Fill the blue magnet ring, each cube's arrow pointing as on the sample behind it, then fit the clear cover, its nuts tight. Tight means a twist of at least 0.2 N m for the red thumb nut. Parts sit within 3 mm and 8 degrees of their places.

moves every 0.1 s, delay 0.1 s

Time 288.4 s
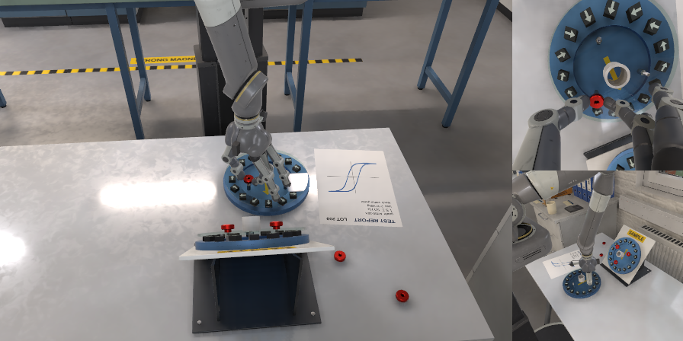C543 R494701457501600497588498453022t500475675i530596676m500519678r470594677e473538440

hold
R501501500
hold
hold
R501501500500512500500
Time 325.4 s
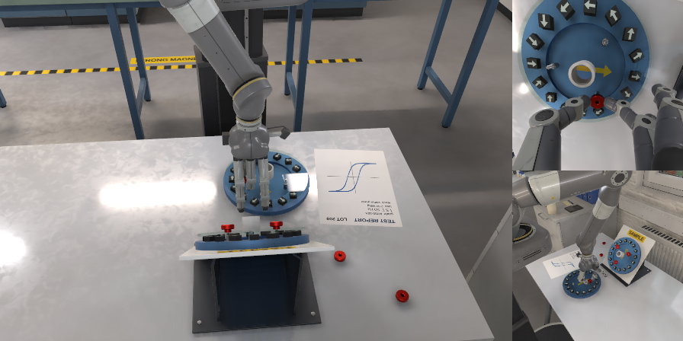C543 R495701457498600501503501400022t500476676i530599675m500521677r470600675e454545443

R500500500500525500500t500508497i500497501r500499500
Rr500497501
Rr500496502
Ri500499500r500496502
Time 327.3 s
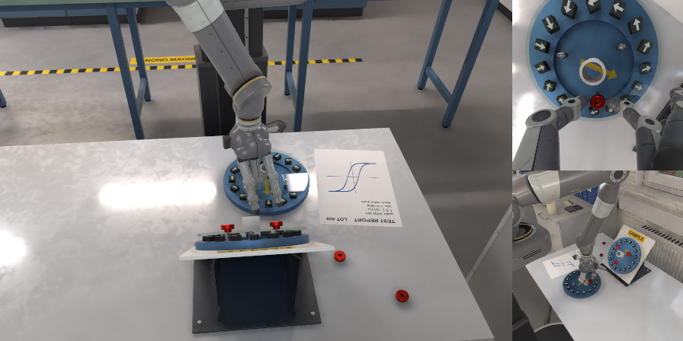C543 R495702458498600500548501412033t500471676i530622659m500527678r470622659e460543442

R500499499500447501500e538490495
R500501500500451501500e534494497
R499500500500470501500r500503497e521496499
R499500500500490500500
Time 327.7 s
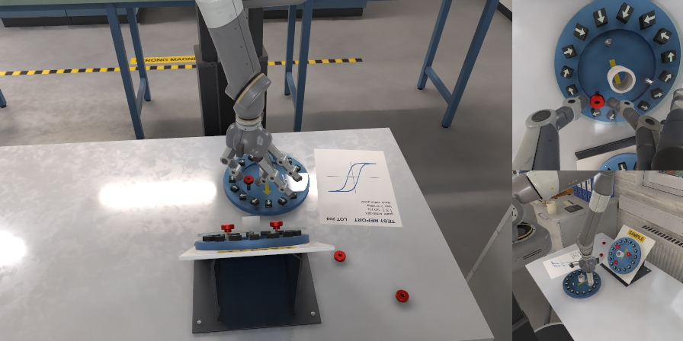C543 R494702458499600498596501474033t500471676i530625657m500527678r470622659e475539440

hold
R500500500
Rt500504500m500497500r500502498
Rt500505500m500496500
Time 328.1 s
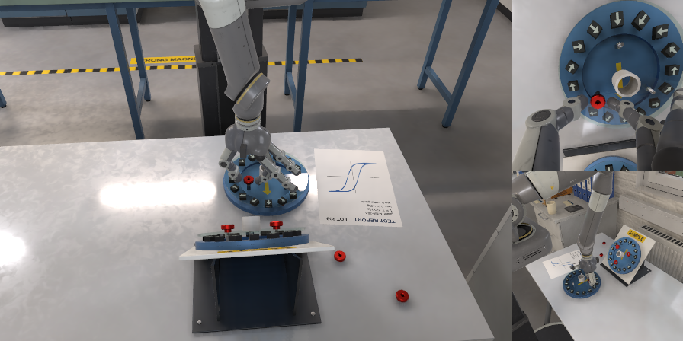C543 R494702457499600498598501483033t500471676i530624657m500527678r470622659e476538440

hold
Rt500501500m500500501r500503497
Rt500505499i500498502m500492498r500502498
Rt500511496i500494505m500483494r500498501
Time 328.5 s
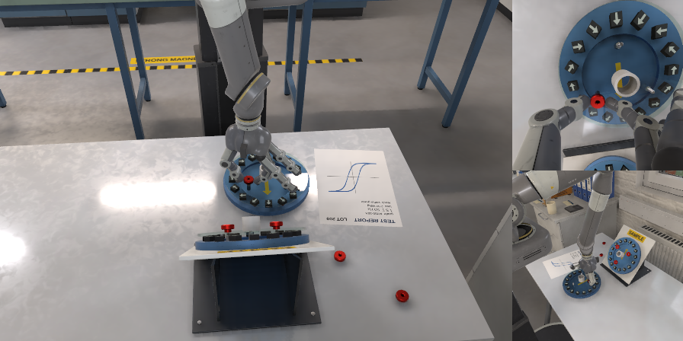C543 R494701458499600498598501482026t500475676i530624657m500524678r470621660e477538440

R500500500500503500500t500516494i500493506m500476490r500495504
R500500500500519500500t500514495i500492506m500480492r500493505
R500499500500535500500i500492506m500481493r500495504
R500499500500542500500t500513496i500492506m500482494r500496502e475505502
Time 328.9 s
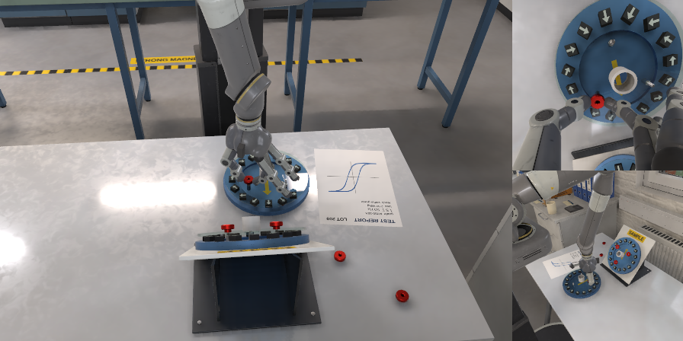C543 R494702458499600498593501463021t500476675i530616664m500521677r470611668e475539440

R499500500500543500500t500512496i500492505m500483494r500499501e470507503
R499500500500543500500i500492505m500484494e468508505
R500500500500543500500t500510497i500492505m500485495r500495503e468509506
R500500499500542499500i500492505m500486495r500497502e468510507
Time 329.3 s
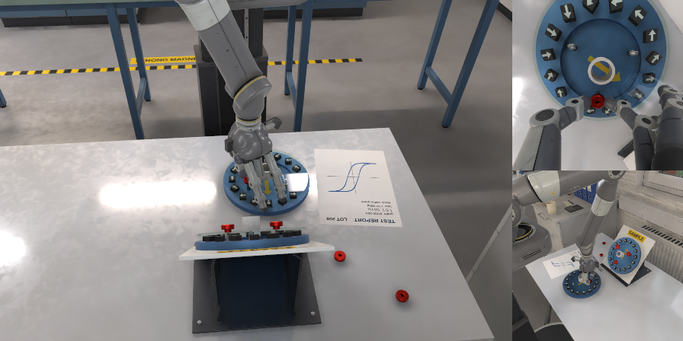C543 R494702457498600500550501414021t500477675i530607670m500521677r470609669e463542441

R500500499500542499500t500509497i500492504m500487495e468511508
R499500499500543500500i500495502m500488496r500498501e469512509
R499500499500540500500t500509497i500497501m500489496r500499500e472512509
R500500499500524500500t500508497i500496501e483507505
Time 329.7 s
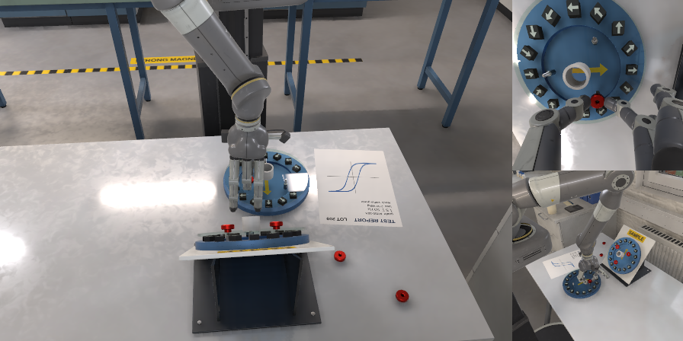C543 R495702457498600502487501401022t500476676i530598675m500521677r470605672e449547444

Rr500498501
R500500499i500497501m500490497r500495502
Rt500510497m500489497
Rt500508497m500491497r500498501
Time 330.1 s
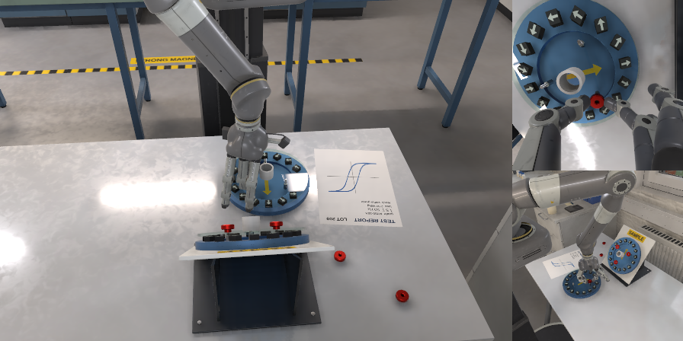C543 R495702457498600502473501404022t500475676i530595676m500521677r470601674e445549446

Rt500503499m500497499r500503499
Rt500499500m500501500r500504498
Rt500498500m500502500
Rt500497500m500504500
R500500500500500500500
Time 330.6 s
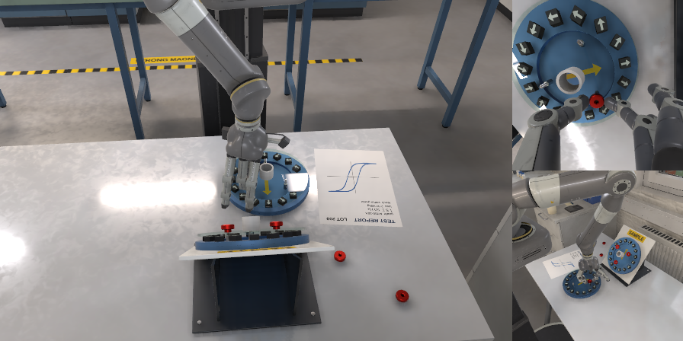C543 R495701457499600502474501404026t500473676i530594676m500522677r470603672e445548446

Rt500498500i500502499r500502499
hold
R500500500500496500500i500506497m500501500r500504498
R501500501500477500500i500514492m500501500r500511493
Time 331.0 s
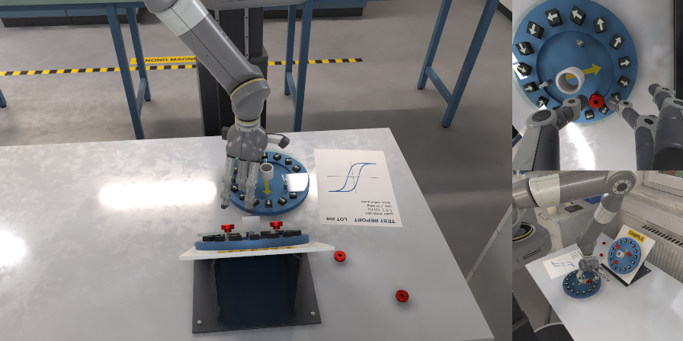C543 R495702457499600502474501403031t500471676i530596675m500525678r470605671e445548446

R501500501500456500500i500517491m500502500r500514490e528487491
R501500501500447500500i500520488r500512491e533486491
R500500501500446500500i500512492r500510492e537486492
R500499500500447500500i500510492e539486492
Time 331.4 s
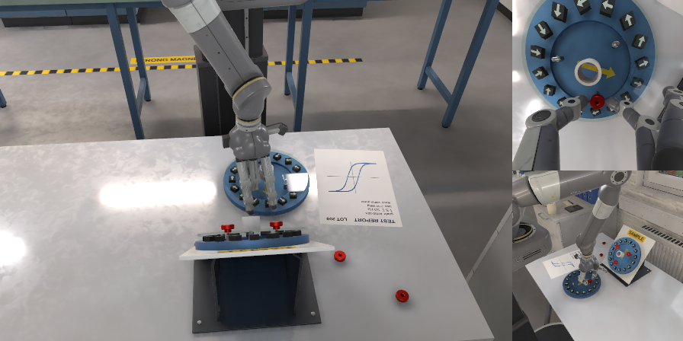C543 R495702457498600500538501408033t500471676i530617664m500527678r470619662e455544443

R500499500500447500500i500506495r500504496e539488493
R500500500500446501500i500505495e538491495
R500501501500450501500
R500499500500470500500
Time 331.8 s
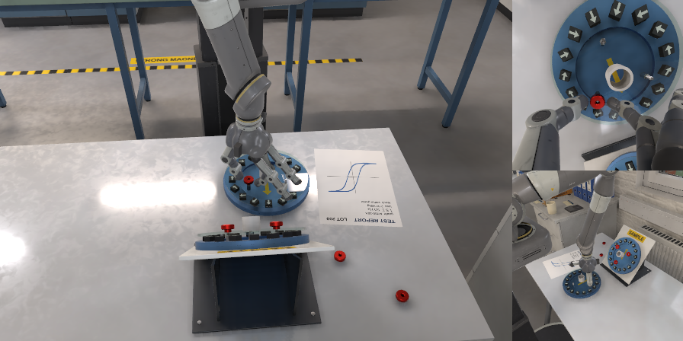C543 R494702458499600499594501466033t500471676i530623658m500527678r470623658e471539440

R500499500500491500500i500505496r500501499
Ri500505496
hold
Rt500504500m500497501
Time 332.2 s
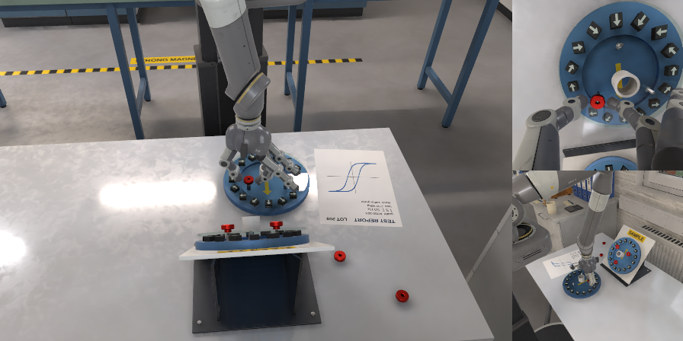C543 R494701458499600498598501482033t500471676i530623658m500527678r470624657e476538440

Rt500505500m500496501
Rt500505500m500496500
Rt500503499m500495498r500500501
Rt500509497i500497503m500487495r500497503
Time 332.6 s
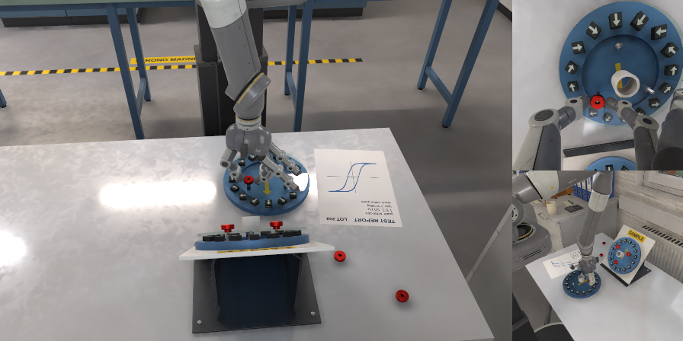C543 R494702458499600498598501482026t500475676i530625657m500524678r470624657e476538440

Rt500511496i500493506m500483494r500493506
R500500499500503500500t500513496i500492506m500482494r500493506
R500499499500518500500i500492506m500482494r500492506
R500499499500535500500i500492506r500492506
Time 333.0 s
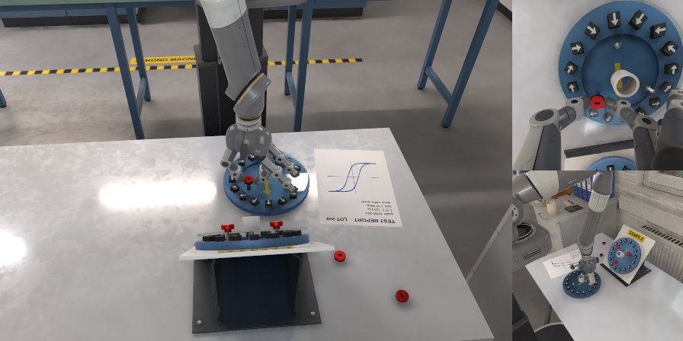C543 R494702458499600499597501476021t500476675i530617663m500521677r470619662e476538440

R500500499500542500500t500511496i500492505m500484494r500492506e472506503
R500500499500543500500t500510497i500492505m500486495r500492505e468507504
R500499499500543500500t500509497i500492505m500488496r500492505e468508505
R500499499500542500500t500508497i500492505m500489496r500492505e468509506
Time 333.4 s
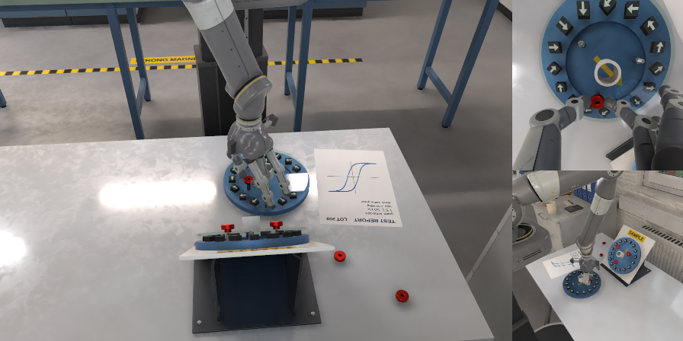C543 R495702458498600500564501423021t500476676i530608669m500521677r470609669e466541441

R500500499500542500500i500492505r500492505
R500499500500543500500t500508498i500492504m500490497r500492505
R499499500499543500500m500491497r500494503e467512509
R498499500499540500500r500497501e466513511
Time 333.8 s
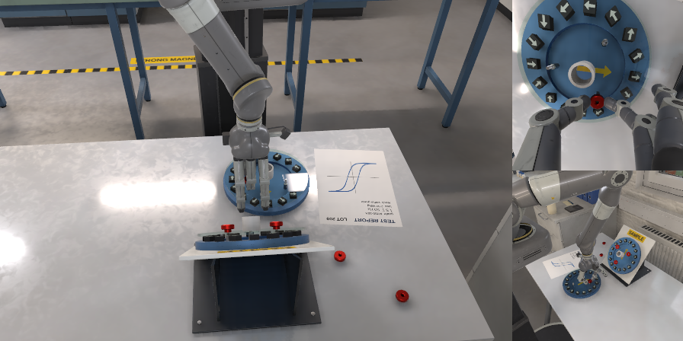C543 R495701457498600501503502400022t500475676i530599675m500521678r470600675e454545443

R499499500500524499500t500508497i500497501
R499499500500507499500t500507497m500492497r500498501
Rt500506498m500493498r500497501
Rm500494498
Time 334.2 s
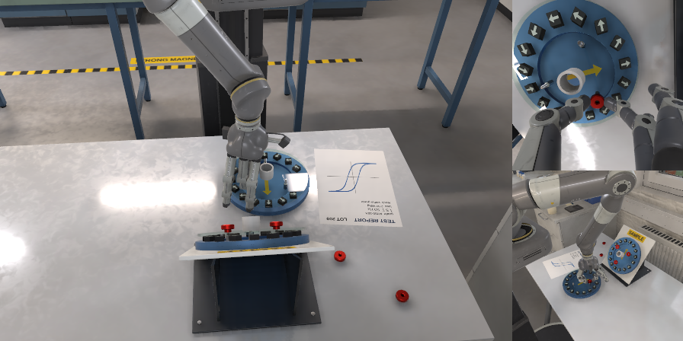C543 R495701457499600502473501404022t500475676i530595676m500521678r470597676e444549446

Rt500505499m500495499r500499500
Rt500502499m500498499r500501499
Rt500499500m500501500r500502499
R499500500500500500500t500498500m500502500
R500500500t500497500m500503500
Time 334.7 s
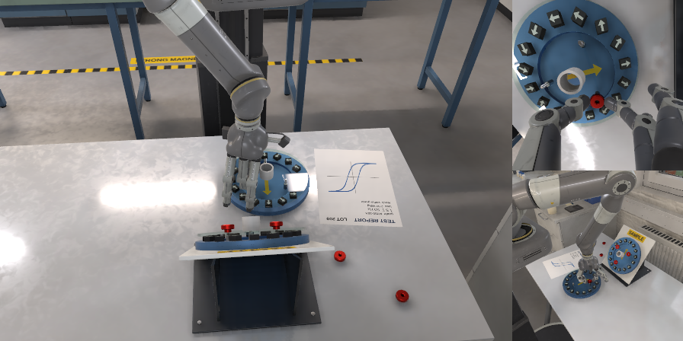C543 R495701457499600501474501404024t500474676i530595676m500522678r470595676e444549446

Rt500497500m500503500
hold
Ri500513494m500502500r500511494
Ri500520489m500502500r500516491
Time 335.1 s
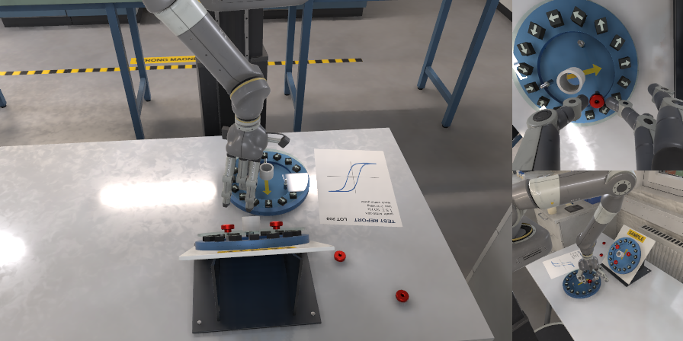C543 R495701457499600502473501404030t500471676i530595676m500525678r470596675e444549446

Ri500523486r500517490
R500500500500496500500i500514490r500515490
R500500500500477500500i500511491r500512491
R501500500500457500500r500510492e529487490
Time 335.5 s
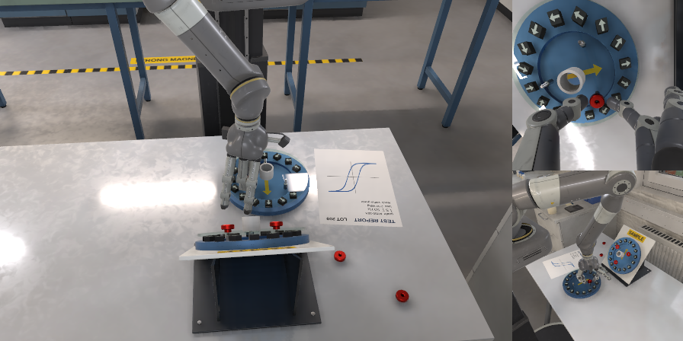C543 R495701457499600501476501403033t500471676i530617663m500527678r470614665e445548446

R501500501500448501500i500505495e534486490
R501500501500446501500r500504497e538487490
R500500500500446500500e539487492
R500500500500447500500i500501499e539488494
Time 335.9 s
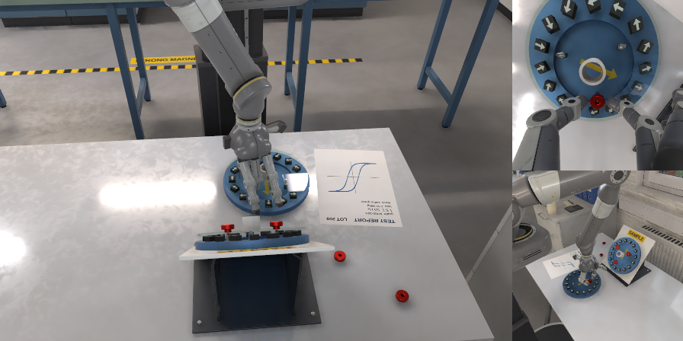C543 R495701458498600500548501412033t500471676i530623658m500527678r470624657e459543442

R500500500500447500500e538490495
R500499500500450501500i500501500e534492496
R499500500500470501500e521496498
R499500500500491500500
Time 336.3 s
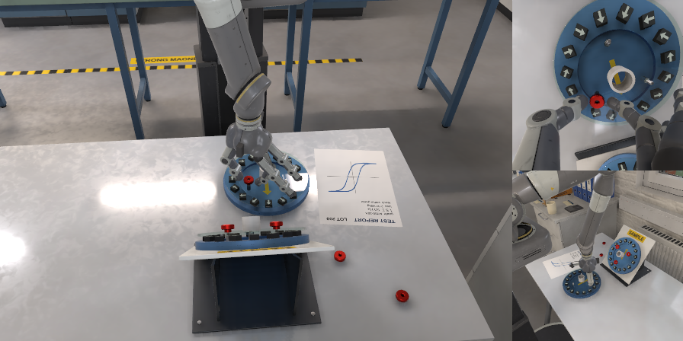C543 R494701458499600498597501474033t500471676i530625656m500527678r470625657e474539440

hold
R500500500
hold
hold
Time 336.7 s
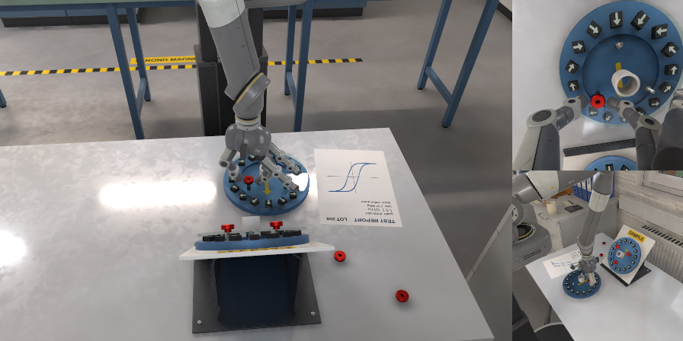C543 R494701458499600498598501482033t500471676i530625657m500527678r470625657e476538440

Rt500506500m500495500
hold
Rm500495500
Rt500506498i500499501m500492498r500499501
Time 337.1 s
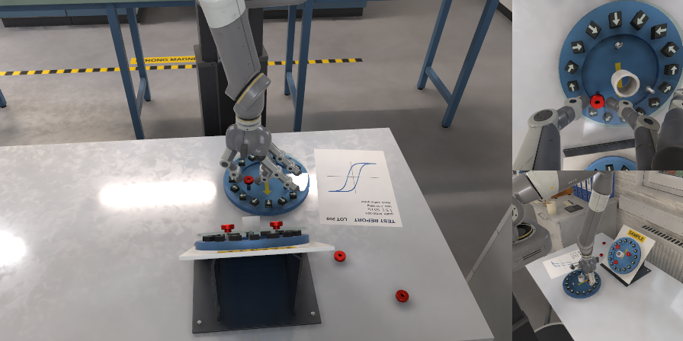C543 R494702458499600498598501482026t500474676i530625657m500524678r470625657e476538440

R500500500500509500500t500507497i500494505m500490496r500494505
R500500500500527500500t500506497i500491508m500492497r500491508
R500500500500540500500t500506498e476505502
R500499500500543500500t500507498i500492506m500491498r500492506e470506504
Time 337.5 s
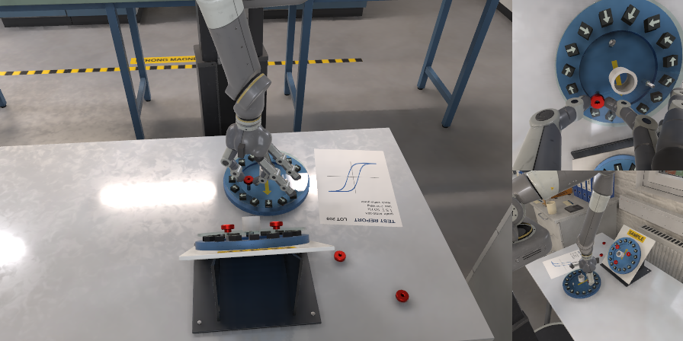C543 R494702458498600498593501464022t500476676i530620661m500521677r470620661e473539440

R500499500500543500500t500509497i500492506m500488496r500492506e468508505
R500500500500543500500t500510497i500492505r500492505e468509505
R500500500500542499500t500509497i500492505r500492505e468510506
R500500500500542499500t500508498m500490497e468511508
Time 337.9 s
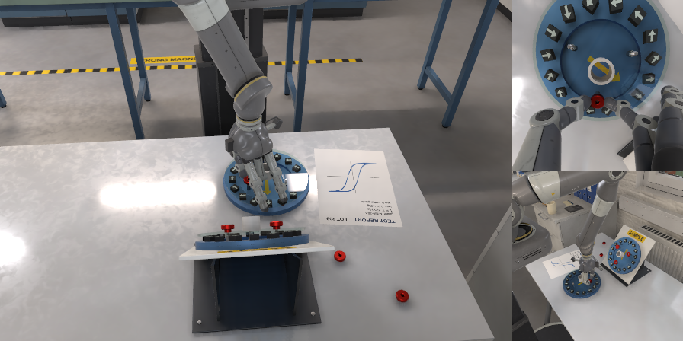C543 R495702457497600500550501414022t500476676i530611668m500521678r470611668e460543442

R500500500500543500500t500507498i500493504m500491497r500493504e469513509
R500499500500543500500i500494503r500494503e470513510
R500500500500532500500i500494503m500492497r500495503e477510508
R500500500500515500500t500506498i500496502r500496502e489505504
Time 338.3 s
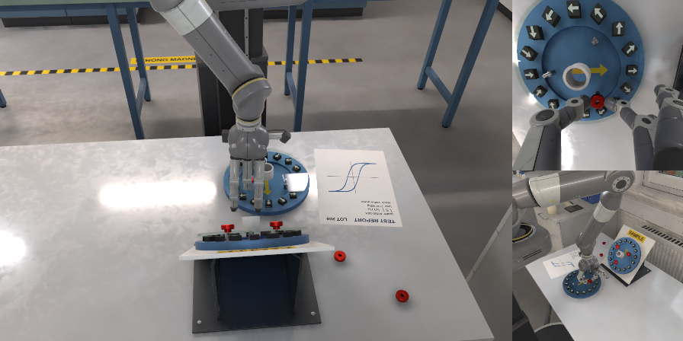C543 R495702457498600502487501401022t500476676i530602673m500521678r470602673e447548445

Ri500496502m500493498r500497501e497501501
Ri500497501r500499500
Rr500499500
Rt500503499i500501500m500496499
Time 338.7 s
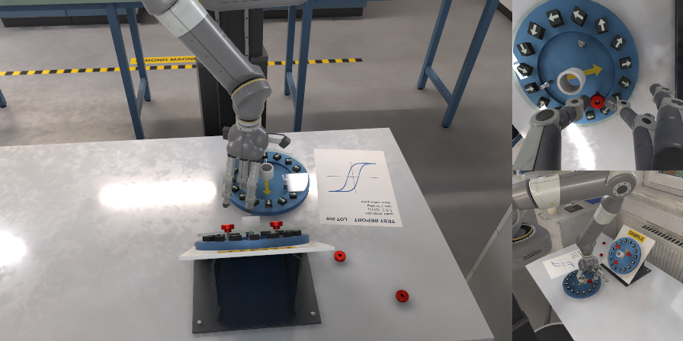C543 R495702457498600502473501404022t500476676i530597675m500521678r470598675e444550446

Rt500499500i500502499m500499500r500500501
Rt500498500m500501500r500501500
Rt500497500m500503500
Rt500496500m500504500
hold
Ri500510495r500510494
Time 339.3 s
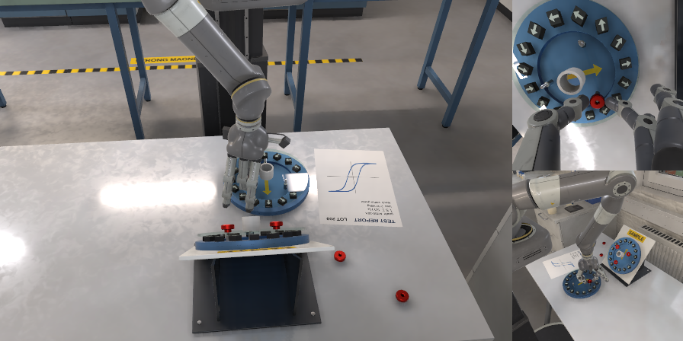C543 R495702457498600502474501404029t500472676i530599675m500525678r470599675e444550446

Ri500516491m500502500r500516490
R500500500500488500500i500516490r500520487
R500500500500466500500i500514490r500516489
R500500500500451500500i500511491r500510492e532485490
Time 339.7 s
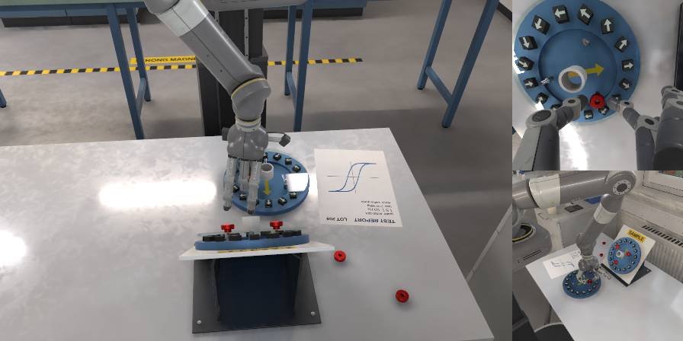C543 R495702457498600501488501401033t500471676i530614666m500527678r470616664e445549446

R500500500500446500500i500509493r500505495e534485491
R500500500500446500500r500504496e537486491
R500499500500447500500e539487492
R501500500500447500500i500501499r500505496e539488494
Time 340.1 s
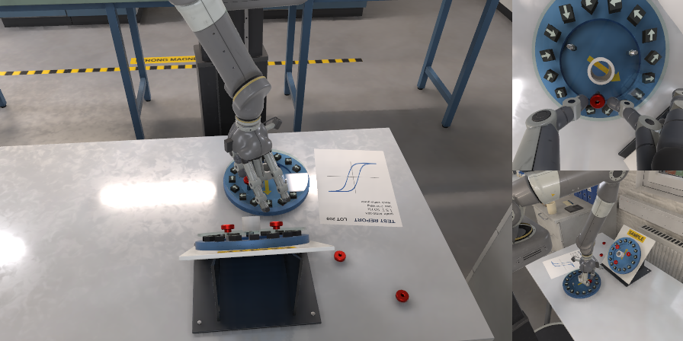C543 R494702458498600499565501424033t500471676i530624658m500527678r470620661e460543442

R501500500500447500500e538491496
R500500500500459501500r500505496e530494497
R500499499500481501500r500502498e515497499
hold
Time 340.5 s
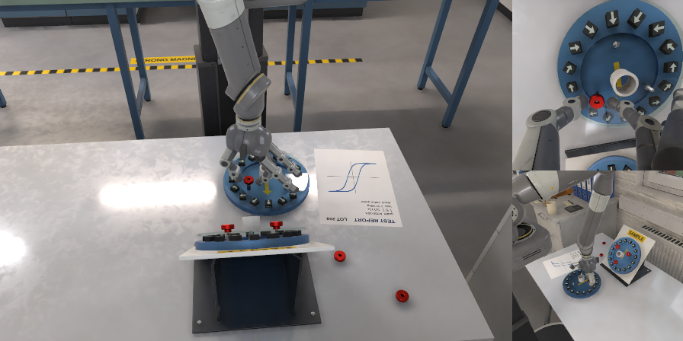C543 R494702458499600498598501482033t500471676i530624657m500527678r470625657e475539440

Rr500501499
hold
Rt500505500m500495500r500502498
hold
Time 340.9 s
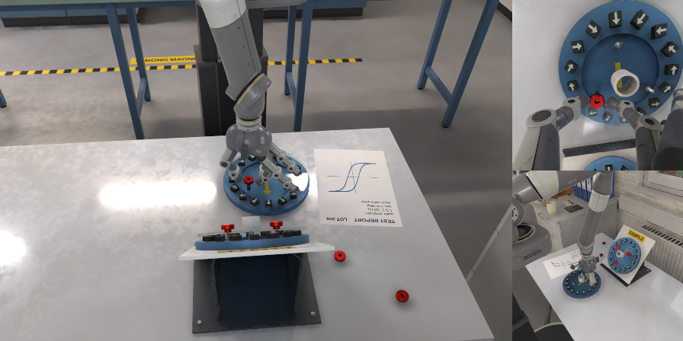C543 R494702457499600498598501482033t500471676i530624657m500527678r470623658e476538440

Rt500505500m500495500
Rt500506498i500498502m500491497r500501499
Rt500512495i500493506m500482493r500498502
Rt500508497m500489496r500493506
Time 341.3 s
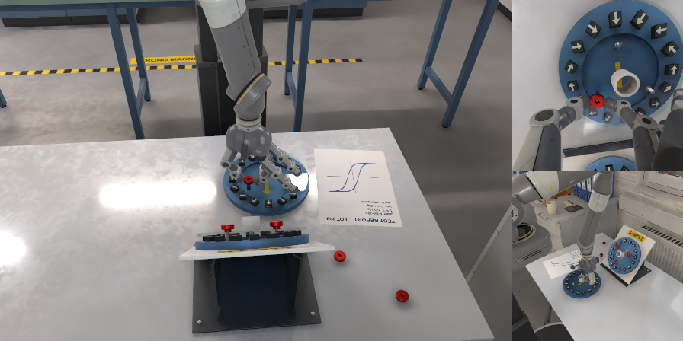C543 R494702457499600498598501482023t500475676i530624658m500521677r470622660e476538440

R500500500500510500500t500509498i500492506m500489497r500491507
R500500500500527500500t500509497i500492506m500488496r500491507
R500500500500539500500t500510497i500492506m500487496r500493505e474506502
R500500500500543500500t500509497i500492505m500488496r500495504e468508504
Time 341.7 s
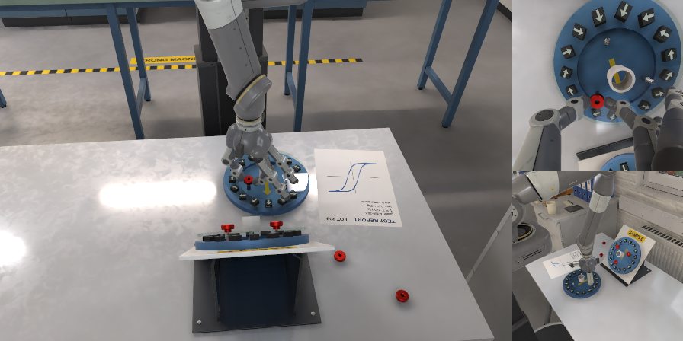C543 R494702457498600499590501456021t500476676i530614666m500520677r470613667e473539440

R500500500500543500500t500508497i500492505m500490496e467509505
R500500500500543499500t500507498i500492505m500491497
R500500500500543499500i500492505
R500500500500542500500i500493504m500492497e469512507
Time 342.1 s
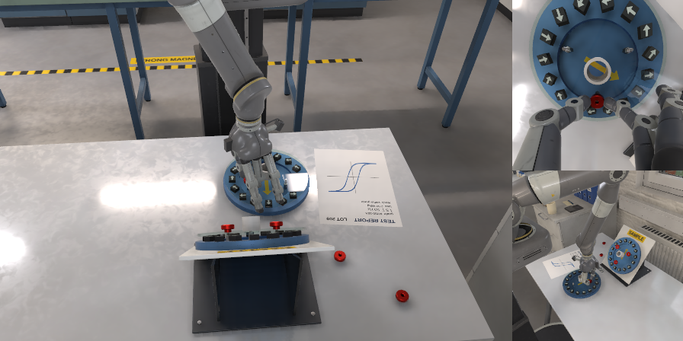C543 R495702457498600500543501410021t500476676i530605672m500520677r470607671e459543442

R500500500500542500500e468514509
R500500500499543500500t500507498e470514510
R501499501499533500500e478510508
R501499500500515500500i500498501e489505504
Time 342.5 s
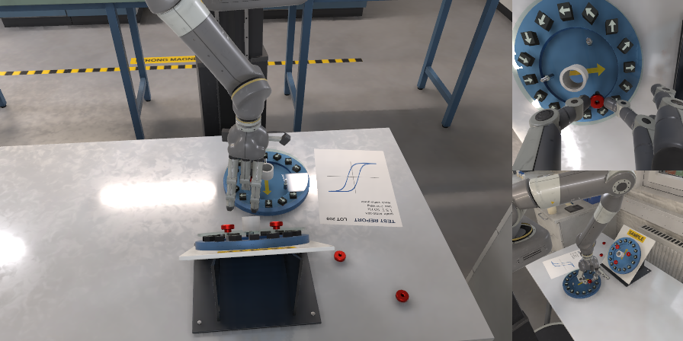C543 R495702457498600501480501402022t500476676i530599675m500521677r470606671e446549445

Re497501501
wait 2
Rt500503499m500495499r500501499
Rt500501500i500501500m500499500r500501500
Rt500498500m500502500
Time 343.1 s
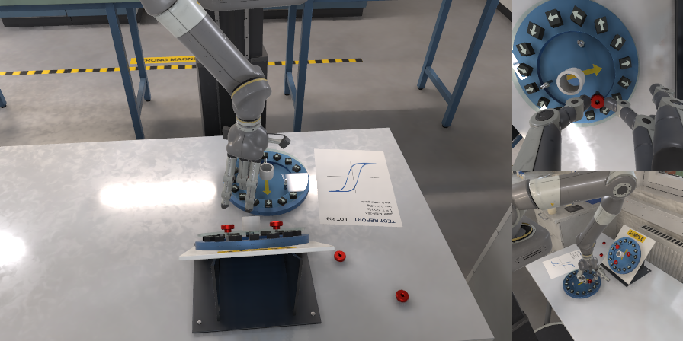C543 R495702457498600502473501404022t500476676i530598676m500521677r470606672e443550446

Rt500497500m500503500r500502499
R500500500t500496500i500499500m500504500
Rm500503500r500499501
Ri500507496r500505497
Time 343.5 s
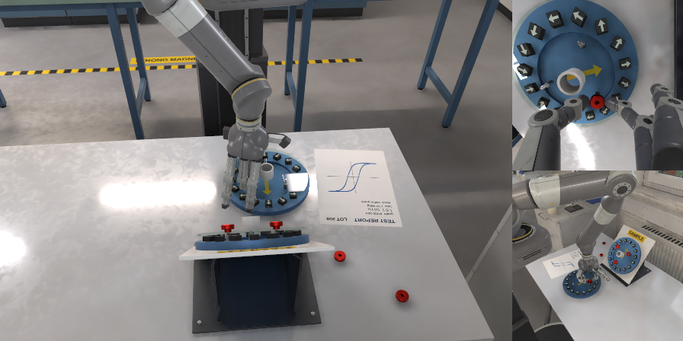C543 R495702457498600502473501404028t500473676i530598676m500524678r470607671e443550446

Ri500515491m500501500r500510493
R500500500500488500500t500499500i500520487m500501500r500507495
R500500500500466500500i500518487m500501500r500512491
R500500501500451500500i500513490m500501500r500509492e531485490
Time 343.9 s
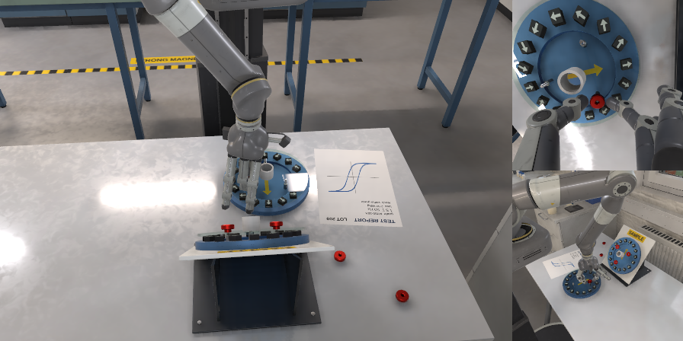C543 R495702457498600501481501402031t500471676i530610668m500526678r470613667e445549446

R500500501500447500500i500508494r500509493e534486490
R500500501500447500500r500508493e537486491
R500500499500446500500r500507494e539487493
R501500500501446500500i500501499e539489494
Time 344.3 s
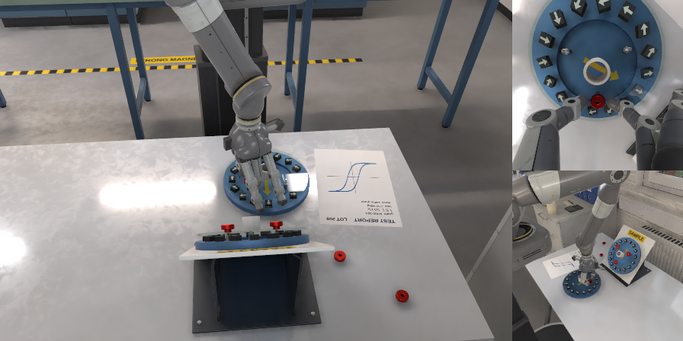C543 R494702458498600499556500417033t500471676i530624658m500527678r470619662e459543442

R500499500500447501500r500503497e538490495
R500500500500460501500i500503497e529494497
R500500500500481500500e514497499
Rr500503497e505499500
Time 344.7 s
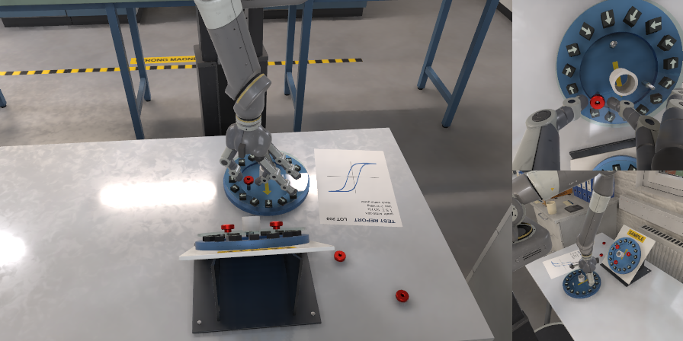C543 R494702458499600498598501478033t500471676i530623659m500527678r470623659e474539440

hold
hold
Rt500506500i500502498m500496500r500503497
hold
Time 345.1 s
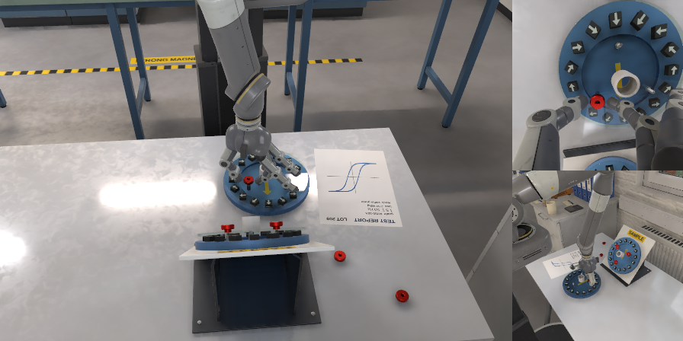C543 R494702458499600498598501482033t500471676i530622659m500527678r470622660e475539440

Rm500496500
Rt500501500i500503497m500499500
Rt500505498i500502498m500493498r500502498
Rt500511496i500498501m500485495r500498501
Rt500514494i500494504m500480492r500495504
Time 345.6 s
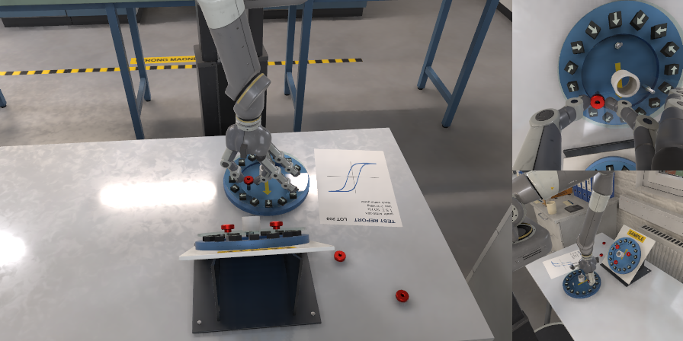C543 R494702458499600498598501481024t500475676i530621661m500523678r470621661e475539440

Rt500513495i500493505m500482493r500493505
R500500500500510500500t500514495i500495504m500482493r500495504
R500500500500527500500i500498501r500497502e483503501
R500500500500539500500r500499500e474506503
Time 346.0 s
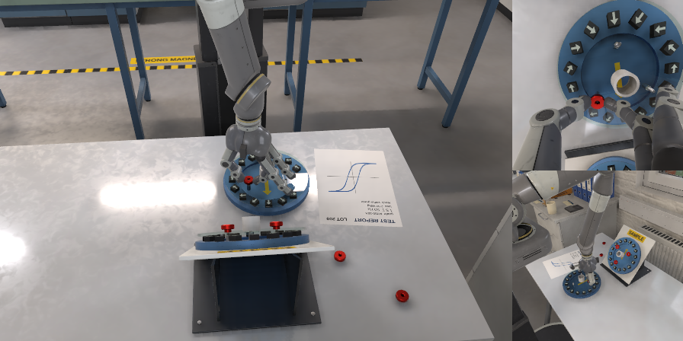C543 R494702458499600498597501475020t500477675i530609670m500520677r470609669e474539440

R500500500500543500500i500500499e470508504
R500500500500543500500e469509505
R500500499500542500500e468510506
R500499499500542500500e468510507
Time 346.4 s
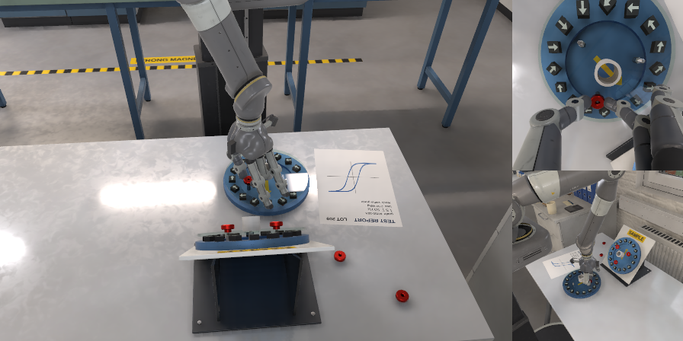C543 R494702458498600499564501423020t500477675i530603673m500521677r470603673e462542441

R500499499500542499500e469511508
R500499500500542499500e470512509
R500499500500542500500t500513496i500505497m500483494r500505497e471513510
R500499500500532500500
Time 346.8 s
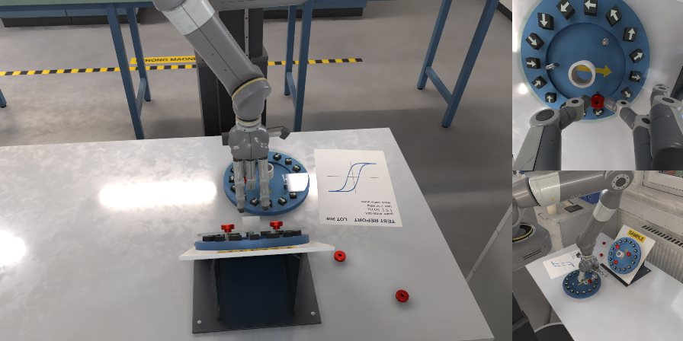C543 R495702457498600501504501400020t500477675i530602674m500521677r470603674e449547444

R500499500500515500500t500512496
Rm500484494
Rt500511496
Rm500485495
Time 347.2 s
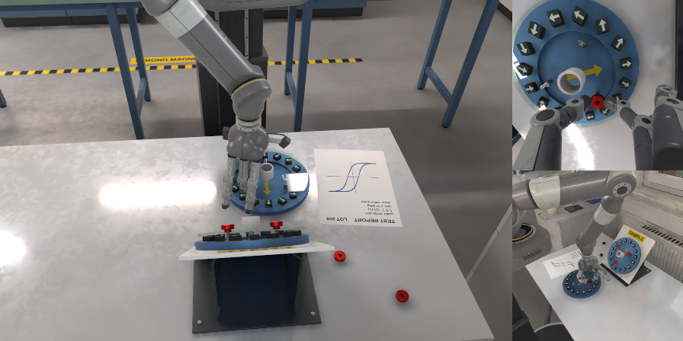C543 R495702457498600502474501403021t500477676i530606671m500521677r470607671e444550446

Rt500505499m500493498
Rt500501500i500499500m500499500
Rt500498500i500499500m500501500
Rt500497500i500501500m500503500
Rt500496499i500504498m500504499
